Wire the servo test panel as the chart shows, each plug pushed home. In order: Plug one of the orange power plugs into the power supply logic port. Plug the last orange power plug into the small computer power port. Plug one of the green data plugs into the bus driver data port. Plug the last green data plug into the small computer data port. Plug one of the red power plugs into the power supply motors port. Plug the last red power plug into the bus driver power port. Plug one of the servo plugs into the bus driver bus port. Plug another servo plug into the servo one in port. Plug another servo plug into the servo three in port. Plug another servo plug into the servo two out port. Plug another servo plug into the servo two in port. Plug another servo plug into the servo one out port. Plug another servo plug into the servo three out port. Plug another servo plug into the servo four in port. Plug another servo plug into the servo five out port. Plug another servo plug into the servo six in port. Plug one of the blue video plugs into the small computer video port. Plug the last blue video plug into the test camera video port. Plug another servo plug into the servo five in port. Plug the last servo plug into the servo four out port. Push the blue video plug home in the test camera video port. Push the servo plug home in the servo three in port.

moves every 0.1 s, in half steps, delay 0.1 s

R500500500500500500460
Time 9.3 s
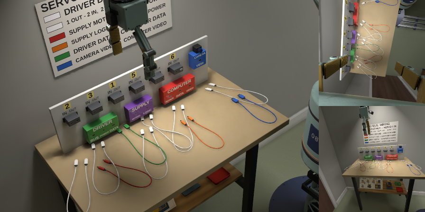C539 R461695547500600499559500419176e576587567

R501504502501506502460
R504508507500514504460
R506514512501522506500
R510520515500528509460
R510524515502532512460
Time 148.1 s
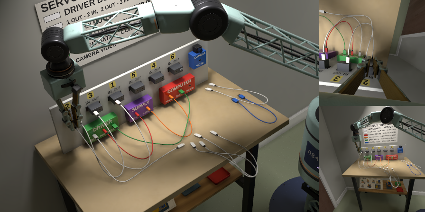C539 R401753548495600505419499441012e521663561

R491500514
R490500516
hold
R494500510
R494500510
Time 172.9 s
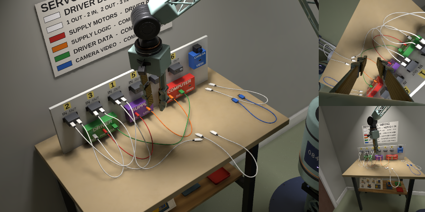C539 R478747562502600507414498551042e578608571

R550494496500538496500
R543500496499538498500
R539500498499538498500
R531502499499536498500
R528506501500536496500
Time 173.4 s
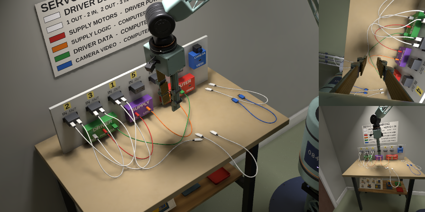C539 R490746561504600505438498578042e588604572

R532508501499538498500
R547524500499538498500
R565538500499536498500
R558558499497532499500
R534542500497520499500
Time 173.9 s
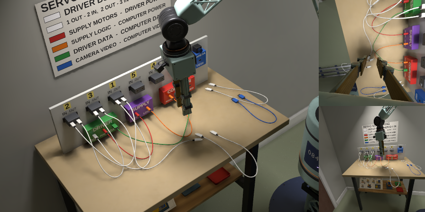C539 R503753561506600503469499595042e593601573

R510518502
hold
hold
hold
hold
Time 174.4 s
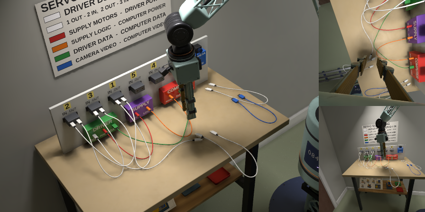C539 R506757561507600501474501597042e593601573

R498500501
R497500504 B500502500
R496500505 B500503500
R496500505 B500504500
R493500508 B500505500
R492498511 B500507500
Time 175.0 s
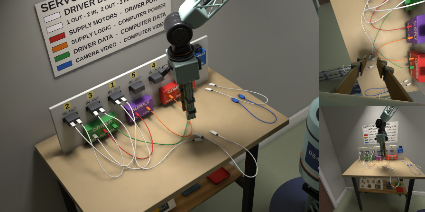C539 R505757561507600501474501597042e593601572

R490498512 B500508500
R491500514 B500509500
R490502516 B500509500
R489500517 B500510500
R485500519 B500511500
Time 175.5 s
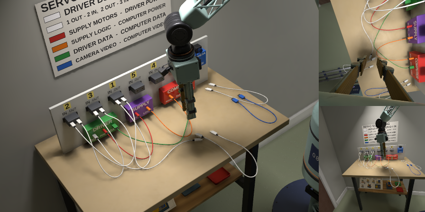C539 R505757561507600501474501597042e594602570

R485500519 B500513500
R486500521 B500513500
R484500522 B500514500
R482500525 B500515500
R482502523 B500515500
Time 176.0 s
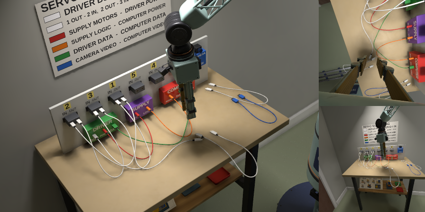C539 R505757561507600501474501597042e595603567

R482500525 B500515500
R480500526 B500516500
R480500526 B500517500
R482500525 B500517500
R481500528 B500517500
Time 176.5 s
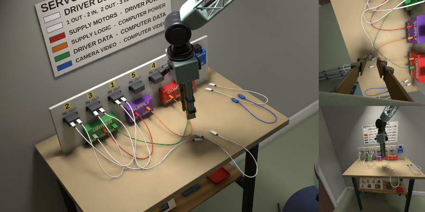C539 R505757561507600501474501597042e596605563

R481500528 B500517500
R480502526 B500517500
R480500526 B500517500
R481500528 B500517500
R481500528 B500516500
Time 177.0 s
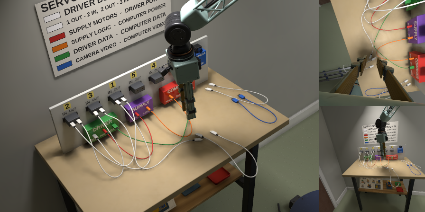C539 R505757561507600501474501597042e597607559

R480502526 B500516500
R481500524 B500516500
R483500524 B500516500
R483500524 B500515500
R482500523 B500514500
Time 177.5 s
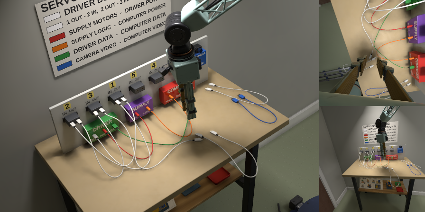C539 R506757561507600501474501597042e599609555

R484500522 B500513500
R486500521 B500513500
R485500519 B500512500
R487500518 B500511500
R489502517 B500510500
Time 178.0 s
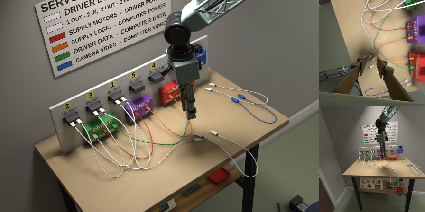C539 R505757561507600501474501597042e600611552

R490500514 B500509500
R490500512 B500508500
R492500511 B500507500
R493500508 B500506500
R495500507 B500505500
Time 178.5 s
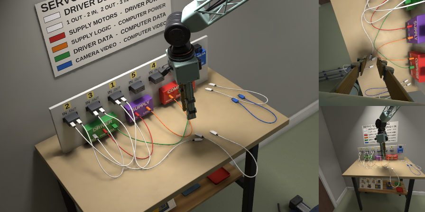C539 R506757561507600501474501597042e601613550

R497502506 B500504500
R497500504
R499500503
hold
R500500500
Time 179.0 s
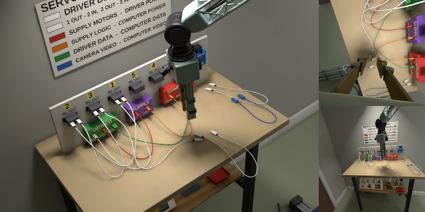C539 R506757561507600501474501597042e601613549

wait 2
R506518499500504500500
R511540499500508500500
R516562501502512499500
R518568500503514501500
R517558498501512502500
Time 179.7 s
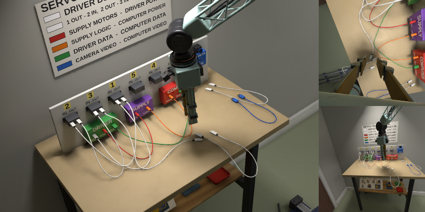C539 R508765561508600501480500598042e599615549

R514538497500508500500
R506516499500504500500
hold
hold
hold
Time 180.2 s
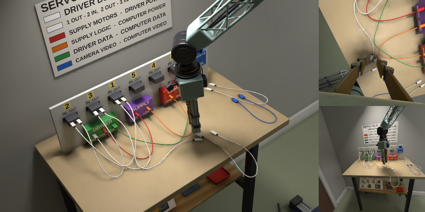C539 R510774560507600501486500599042e596616549

R500518500500502500478
R497538499500506500500
R494558501500508500500
R494564501501506502500
R496560500501504502500
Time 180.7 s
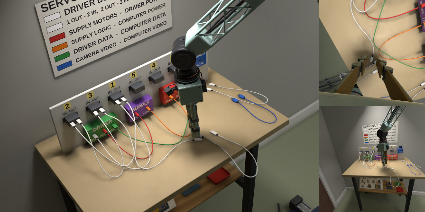C539 R510781560508600501490500599032e592620550

R499546498
R500530500
R503518501
hold
R500506500500500500490
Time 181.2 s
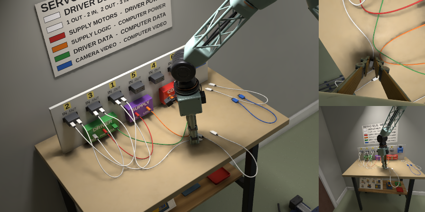C539 R509792560507600501492499600020e586624551

R500506500500500500490
R500506500500500500490
R501506502501500497494
R501506502501500497494
R500506500500500500494
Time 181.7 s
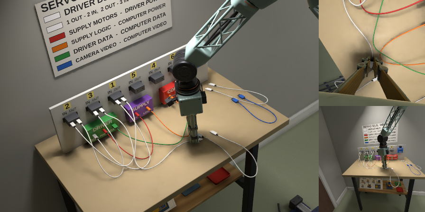C539 R509792560507600501492499600012e586624551

R500506500500500500500
hold
hold
R498482501
R496458502500498500500
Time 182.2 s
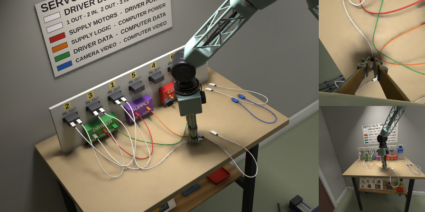C539 R509792560508600501492499600012e586624551

R496452502500486500500
R497464504500474500500
R496470505501466497500
R495462507501464497500
R494458510500464500500
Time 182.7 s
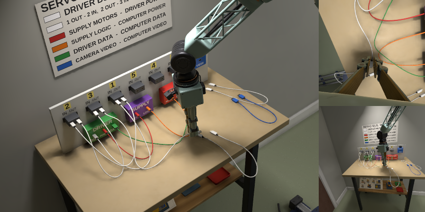C539 R508782561507600503475499597012e591620550

R495456512500462500500
R494458510500462500500
R493460508502464499500
R493460508502462499500
R493460508500462500500
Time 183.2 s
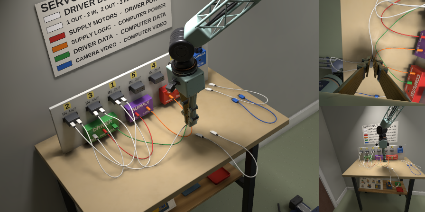C539 R507771564505600505442499582012e596616550

R494462510499464498500
R494462510499464498500
R495464507500462500500
R497466506502462499500
R493470508502462499500
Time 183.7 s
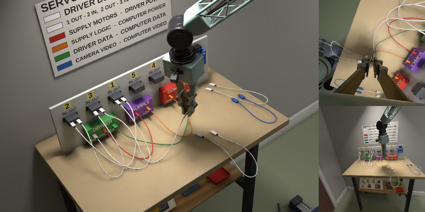C539 R505760567504600506417500556012e601613550

R492474511500462500500
R492476511500464500500
R490476512500464500500
R488476515500462500500
R487474523500462500500
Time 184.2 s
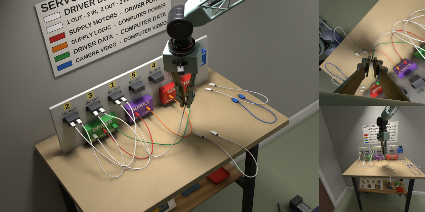C539 R503752570501600507403499523012e604611550

R481476528500464500500
R476480535500464500500
R471488544501462502500
R470494547501462502500
R469500548503464501500
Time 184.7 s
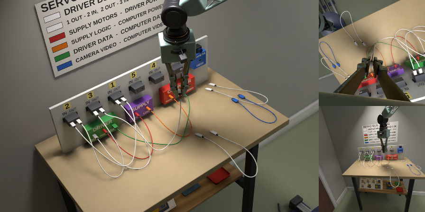C539 R498746578499600507401500487012e603612554

R468504546503464501500
R470502543501462502500
R473502539501464502500
R482502530501468502500
R485504524502472504500
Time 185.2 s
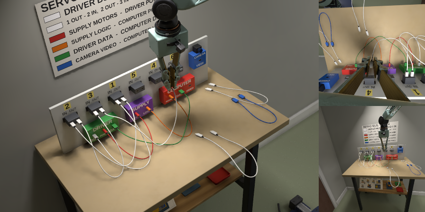C539 R490747591497600506412500453012e597617560

R484514531502484504500
R476524537
R474528536
R479524529
R490516516503500501500
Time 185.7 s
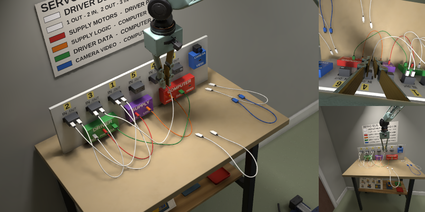C539 R484751599496600505419499442012e592622565

hold
hold
hold
hold
R496500502
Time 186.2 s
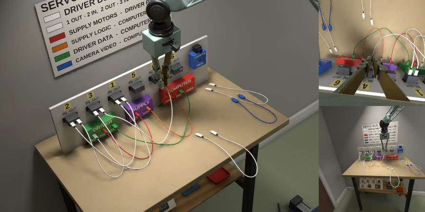C539 R483753601495600506419500442012e591623566

R494500505
R495500507
R496500509
R494502510
R490502512
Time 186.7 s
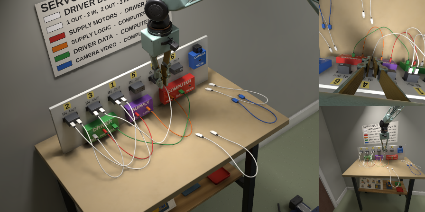C539 R482753603495600506419500442012e589624567

R490502512
R489502513
R491502509501498502500
hold
hold
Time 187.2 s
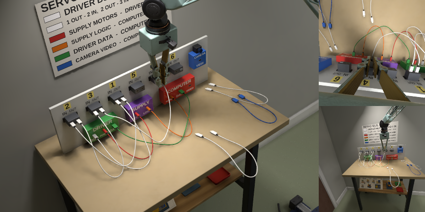C539 R481753604496600505419500442012e588625568

hold
R496500502
R500498500501500502514
R500498500501500502507
hold
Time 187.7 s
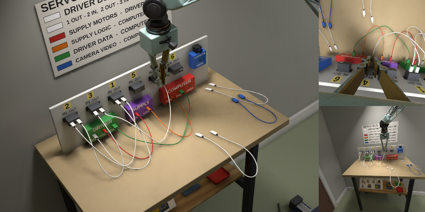C539 R481753604496600505419500442012e588625568

hold
hold
hold
hold
hold
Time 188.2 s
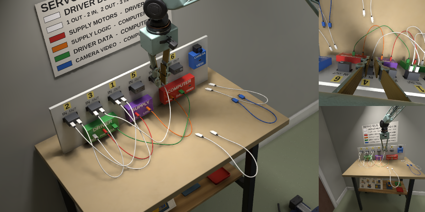C539 R481753605495600506419499442019e589624568

R507484492
R517470480500498500523
R534470462500494500500
R551484446500490500500
R566492436500486500500
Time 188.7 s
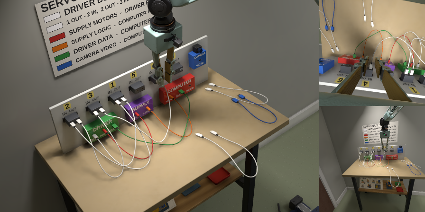C539 R486748599495600506421499439034e594620565

R572492431499484498500
R572492431499484498500
R570498434498482496500
R567516434498482496500
R562540436498482496500
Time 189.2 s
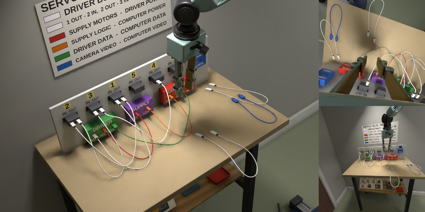C539 R505747580492600506431499427042e611608555

R551564446498484496500
R539578462496488497500
R526586473496490497500
R522580482498490496500
R514562488499492498500
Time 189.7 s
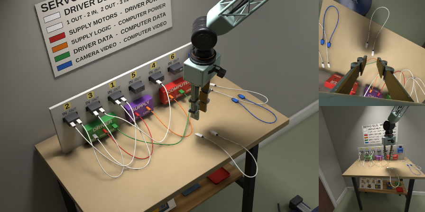C539 R516766569493600505441500419042e612607550

R506542495497496499500
R504518498
hold
hold
hold
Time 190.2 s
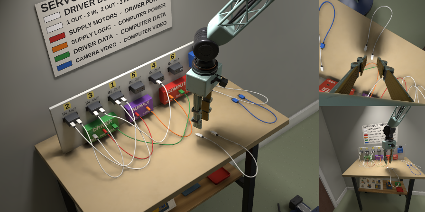C539 R517774568494600504444500417042e607609551

R498516501500500500479
R497536499
R497558499500502500500
R499564498
R499560498
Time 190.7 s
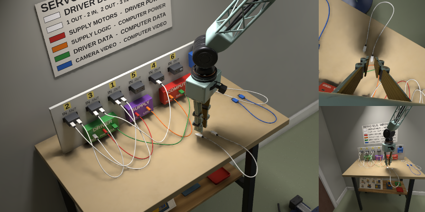C539 R517783567494600504443500418021e603612551

R501546497
R502528499
R500514500
hold
R497504499500502500490
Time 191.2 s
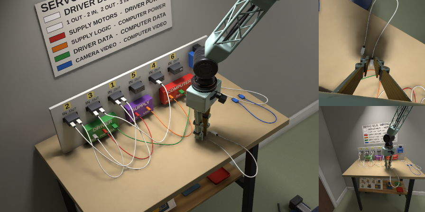C539 R517792567494600504443500418021e596617552

R499504498500502500490
R500504500501500502490
R501502502501500502487
R501502502500500500500
R500502500
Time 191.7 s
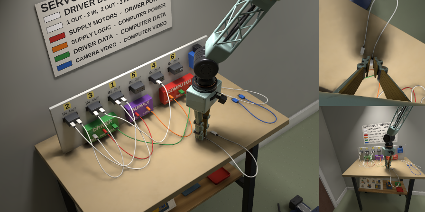C539 R517792567493600504442499418012e596617552

hold
hold
R502480499
R504454498
R496428502500504500500
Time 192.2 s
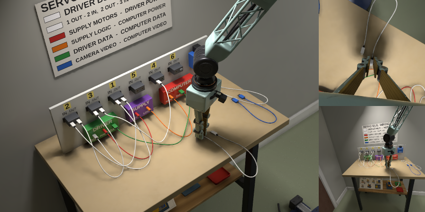C539 R517789567493600504442499418012e597616552

R485418506499510498500
R475408508499514498500
R472404512499514498500
R467406515502514499500
R462412518502514499500
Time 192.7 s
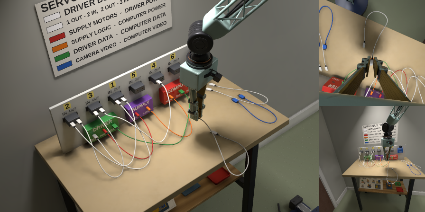C539 R512765569493600504434499425012e608609551

R449418520500514500500
R436430524500514500500
R420456533500514500500
R409480541502514499500
R403498544501512502500
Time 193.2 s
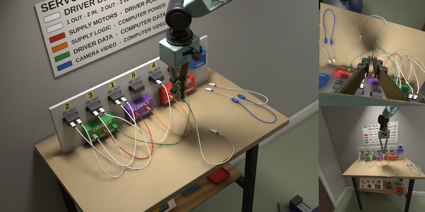C539 R498748575495600505426499433012e605611552

R403502544501510502500
R415504540502510504500
R428508535503508505500
R447514532503506505500
R459520530
